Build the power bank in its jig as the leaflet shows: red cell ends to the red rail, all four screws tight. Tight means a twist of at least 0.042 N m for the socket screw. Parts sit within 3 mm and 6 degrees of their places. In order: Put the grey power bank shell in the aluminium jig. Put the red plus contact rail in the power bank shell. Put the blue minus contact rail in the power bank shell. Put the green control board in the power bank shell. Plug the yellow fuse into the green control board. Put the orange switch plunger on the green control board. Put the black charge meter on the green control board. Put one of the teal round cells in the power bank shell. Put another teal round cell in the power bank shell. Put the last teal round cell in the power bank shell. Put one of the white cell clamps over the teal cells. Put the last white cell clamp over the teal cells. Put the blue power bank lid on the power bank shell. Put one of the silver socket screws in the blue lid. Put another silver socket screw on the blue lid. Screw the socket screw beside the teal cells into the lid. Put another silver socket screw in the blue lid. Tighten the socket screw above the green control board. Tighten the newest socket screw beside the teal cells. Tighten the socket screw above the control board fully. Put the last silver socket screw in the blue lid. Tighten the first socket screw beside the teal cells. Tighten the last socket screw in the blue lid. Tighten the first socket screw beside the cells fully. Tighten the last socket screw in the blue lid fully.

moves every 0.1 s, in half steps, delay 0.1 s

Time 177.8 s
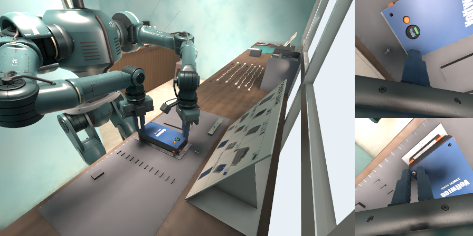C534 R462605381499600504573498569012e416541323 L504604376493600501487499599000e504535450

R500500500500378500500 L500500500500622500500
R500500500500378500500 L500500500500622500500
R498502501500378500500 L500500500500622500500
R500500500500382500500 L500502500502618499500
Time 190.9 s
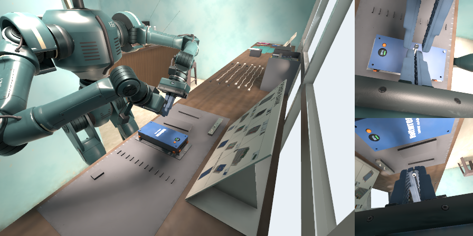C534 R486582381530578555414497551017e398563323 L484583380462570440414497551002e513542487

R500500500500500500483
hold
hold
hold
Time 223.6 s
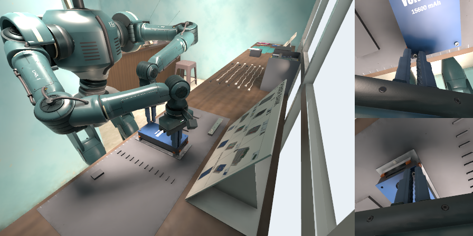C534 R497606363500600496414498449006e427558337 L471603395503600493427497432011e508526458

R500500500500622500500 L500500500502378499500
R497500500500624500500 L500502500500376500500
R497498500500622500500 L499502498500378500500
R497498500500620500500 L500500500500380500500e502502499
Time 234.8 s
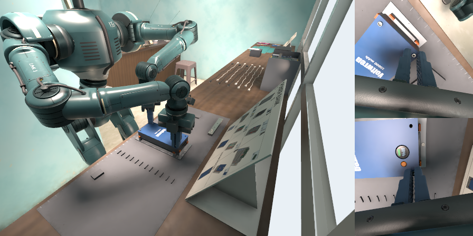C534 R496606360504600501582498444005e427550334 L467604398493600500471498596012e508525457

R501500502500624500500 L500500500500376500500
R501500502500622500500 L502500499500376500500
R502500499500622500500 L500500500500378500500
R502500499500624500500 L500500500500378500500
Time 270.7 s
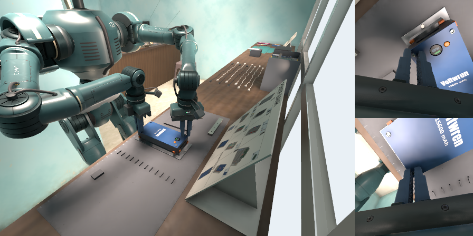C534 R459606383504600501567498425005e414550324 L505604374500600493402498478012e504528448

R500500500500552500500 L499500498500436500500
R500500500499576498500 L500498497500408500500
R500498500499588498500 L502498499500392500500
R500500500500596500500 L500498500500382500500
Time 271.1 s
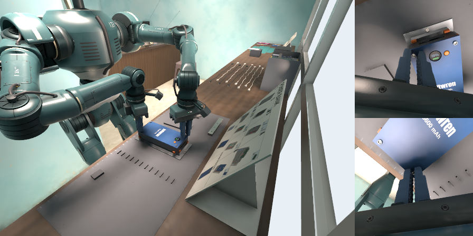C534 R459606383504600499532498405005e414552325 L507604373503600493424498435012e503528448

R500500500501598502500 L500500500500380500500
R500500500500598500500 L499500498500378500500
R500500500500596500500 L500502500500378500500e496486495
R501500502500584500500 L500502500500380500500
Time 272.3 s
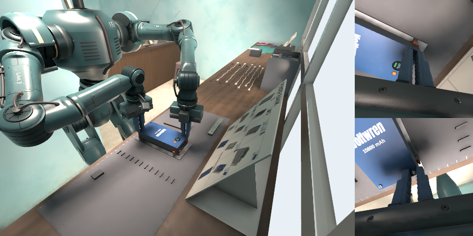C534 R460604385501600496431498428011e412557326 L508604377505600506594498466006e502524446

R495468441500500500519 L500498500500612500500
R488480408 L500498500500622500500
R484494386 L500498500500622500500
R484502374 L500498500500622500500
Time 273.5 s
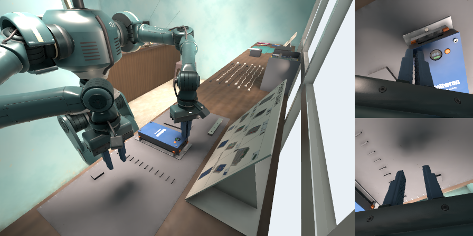C534 R454598334501600497431498428030e382546313 L506604373500600493402498478006e504530448

Re502494499 L498500501500624500500
L500498500500622500500
L500498500500622500500
L500498500500622500500
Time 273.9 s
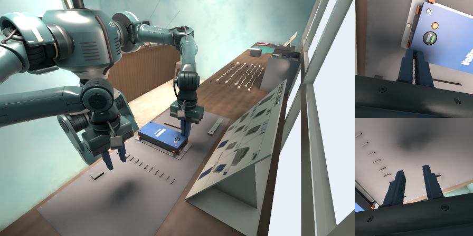C534 R454598334501600496431498428030e382545313 L504604375494600496421498562006e504530448

L500498500500624500500
L500500500500622500500
L500500500500622500500
L500498500500622500500
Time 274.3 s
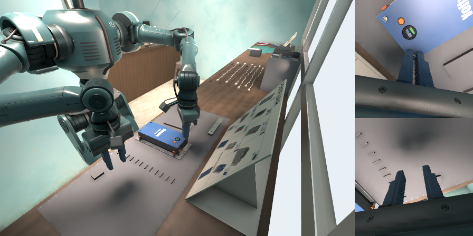C534 R454598334501600496431498428030e382545313 L504604377493600502498498600006e504531449

L500498500500622500500
L500498500500624500500
L500498500500620500500
L500498500500604500500
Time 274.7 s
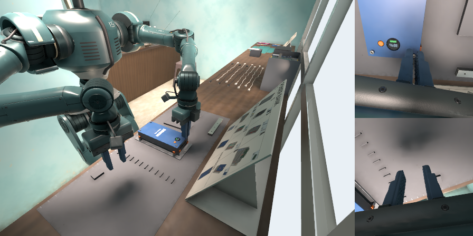C534 R454598334501600496431498428030e382545313 L505604378497600506577498564006e504532449

L500498500500582500500
L500498500500548500500
hold
hold
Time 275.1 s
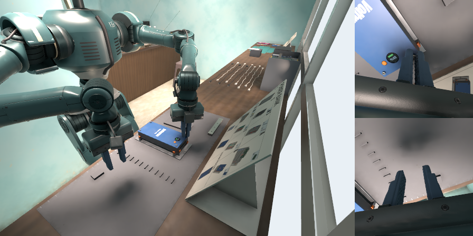C534 R454598334501600496431498428030e382545313 L506604378500600507598498521006e504533449

hold
hold
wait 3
L500498500500470500514
L500498500500436500506
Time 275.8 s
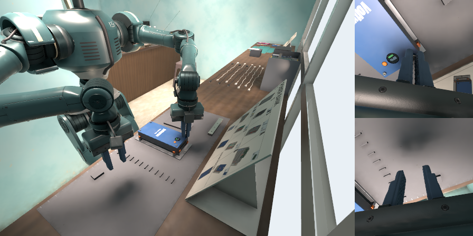C534 R454598334501600496431498428030e382545313 L506604378500600507596498528010e504533449

L500498500500406500500e500490500
L498500501500388500500
L498500501500380500500
L498500501500378500500
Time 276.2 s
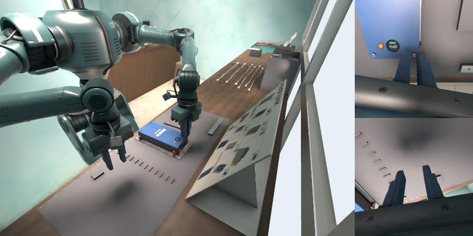C534 R454598334501600496431498428030e382545313 L504604378495600505550498586012e504531449

L500500500500378500500
L500500500501378502500
L500500500501378502500
L500500500500378500500
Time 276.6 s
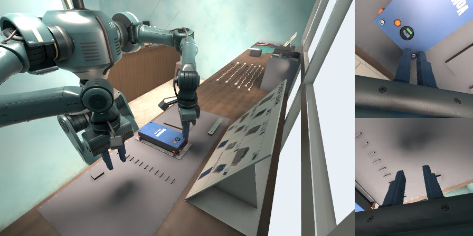C534 R454598334501600496431498428030e382545313 L503604376492600500465498594012e504531449

L500500500499378498500
L500500500500378500500e499488498
L501500502500378500500
L500500500500378500500
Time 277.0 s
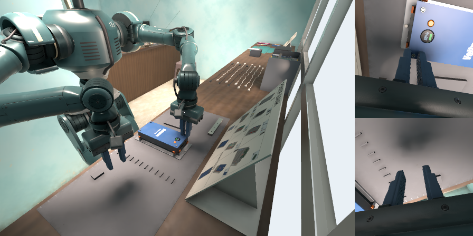C534 R454598334501600496431498428030e382544313 L504604374496600494405498533012e504529448

L500500500500378500500
L500498500500378500500
L500500500500378500500
L500500500500378500500
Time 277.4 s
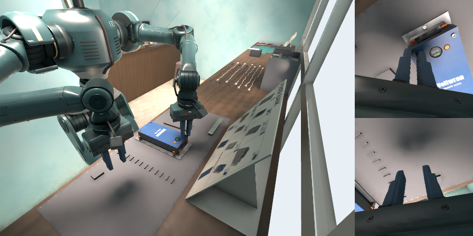C534 R454598334501600496431498428030e382545313 L506604374502600493415498448012e504528448

L500500500500378500500
Re499500498 L500500500500378500500e498486497
L500500500500378500500
L500500500500376500500
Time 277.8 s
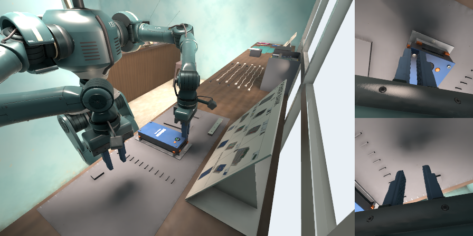C534 R454598334501600496431498428030e382545313 L508604375506600497487498401012e503526448

L499500498500378500500
L499500498500378500500
L500500500500378500500
L500500500500380500500
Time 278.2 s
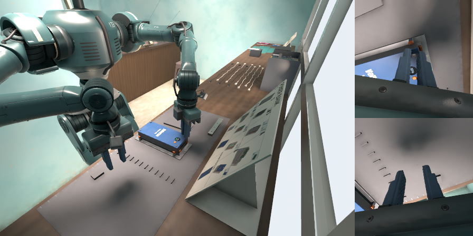C534 R454598334501600496431498428030e382545313 L508604377507600503568498427012e503525447

L500500500500394500500
L500500500500424500488
L501500502501482502500
L500500500501544502500
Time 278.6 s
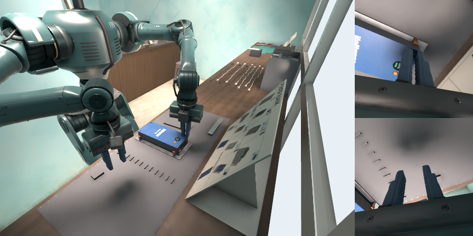C534 R454598334501600496431498428030e382545313 L508604378504600506595498469005e502524446

L500500500500590500500
L500500500500612500500
L500500500500622500500
L500500500500622500500
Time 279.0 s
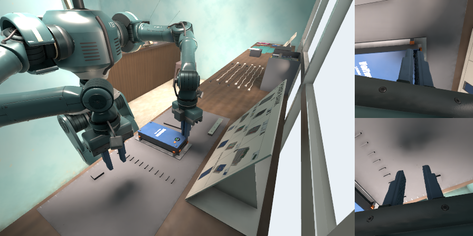C534 R454598334501600496431498428030e382545313 L508604376507600502550498413005e503526447

L500500500500622500500
L500500500500622500500
L498500501500622500500
L498500501500622500500
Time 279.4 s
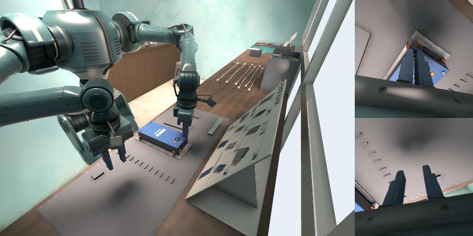C534 R454598334501600496431498428030e382545313 L508604374506600496464498407005e503528448

L498500501500622500500e501504502
L498500501501624502500
L498500501501624502500
L498500501500622500500
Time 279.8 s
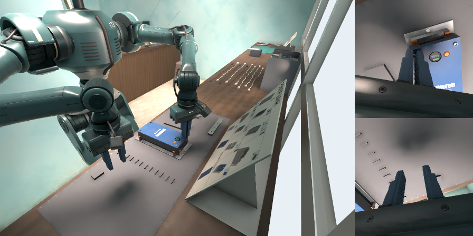C534 R454598334501600496431498428030e382545313 L506604373500600493405498469005e503529448

L498500501500622500500
L498500501500622500500
L498500501501622502500
L500500500501622502500
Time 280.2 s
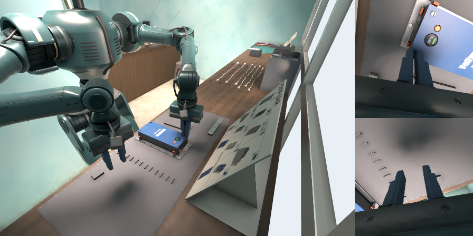C534 R454598334501600496431498428030e382545313 L504604374495600495416498553005e504530449

L500500500500622500500e500500500
L500500500500622500500
L500500500500624500500
L500500500500624500500
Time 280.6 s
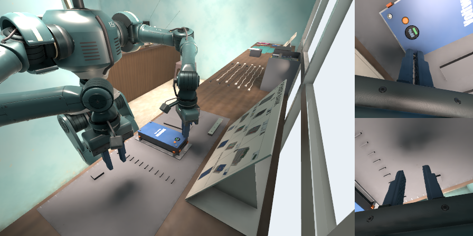C534 R454598334501600496431498428030e382544313 L503604377493600501488498599005e504531449

L500500500500624500500
L500500500500622500500
L500500500500622500500
L500500500500620500500
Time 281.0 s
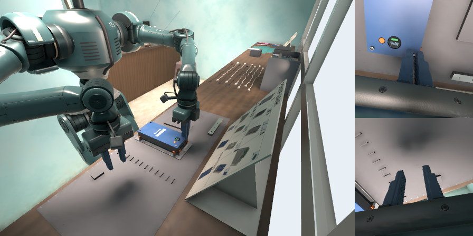C534 R454598334501600496431498428030e382544313 L505604378496600506569498572005e504532449

L500500500500604500500
L500500500500582500500
L500500500500548500500
L500500500500518500500
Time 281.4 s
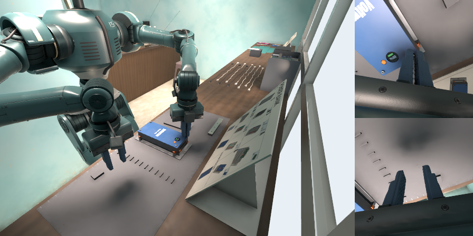C534 R454598334501600496431498428030e382544313 L506604378501600507598498521005e504533449

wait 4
L500502500
hold
hold
L500502500500470500514
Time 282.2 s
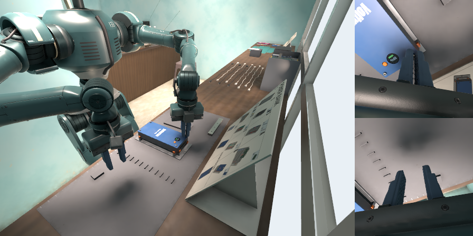C534 R454598334501600496431498428030e382544313 L506604378501600507598498520005e504533449

L500502500500436500507
L500502500500406500500e499492496
L500500500500388500500
L502498499500378500500
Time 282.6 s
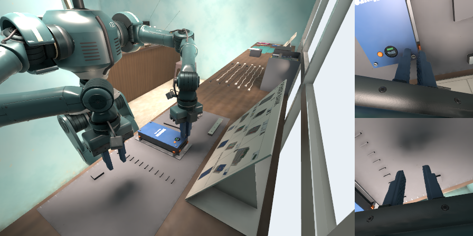C534 R454598334501600496431498428030e382545313 L505604378497600506569498572012e504531449

L500500500500378500500
L500500500500378500500
L500500500500376500500
L500500500500376500500
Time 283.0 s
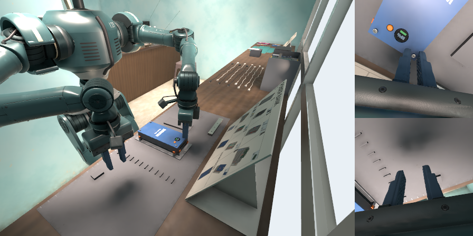C534 R454598334501600496431498428030e382545313 L504604377493600501488498599012e504531449

L500500500500376500500
L500498500500378500500
L500498500500378500500
L500500500500376500500e499488498
